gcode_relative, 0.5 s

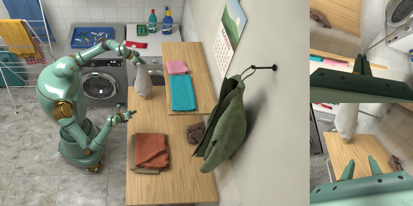R 548 -186 1056, 61 66 -44, 76 -33 56, 41. L 638 119 1256, 72 15 -68, -20 98 0, 3. Base. Camera 609 -1165 2450, 6 60 -80, 100 -6 3

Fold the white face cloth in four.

T1 G91 G1 X18.8 Y-2.2 Z-0.1 A-14.6 B-6.2 C6.0 S38.4
T2 G91 G1 X21.6 Y12.6 Z-3.3 A-0.1 B-1.5 C-16.1 S0.5
